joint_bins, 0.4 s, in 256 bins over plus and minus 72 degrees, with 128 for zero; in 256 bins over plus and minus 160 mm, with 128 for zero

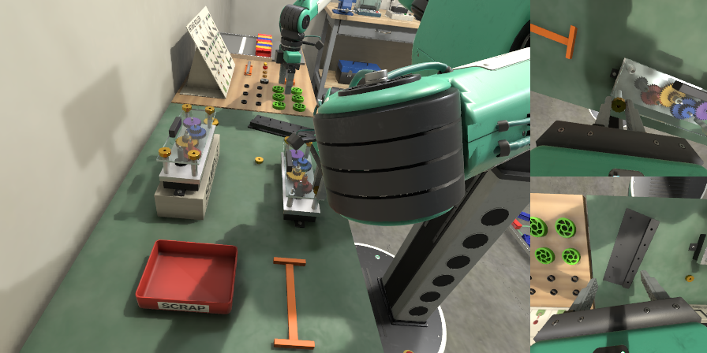R joints 115 70 -138 125 82 -65 41, 431 -366 156, 0 0 -100, -21 98 0, 80. L joints 85 33 -116 132 66 -72 -66, 355 112 100, 0 1 -100, 18 -98 -1, 25. Torso joints 711. Base. Camera 519 657 552, -5 -79 -62, -99 -2 10

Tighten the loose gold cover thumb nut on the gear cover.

128 128 128 128 128 128 128 185 138 123 117 128 130 138 53 45 128 128 128 128
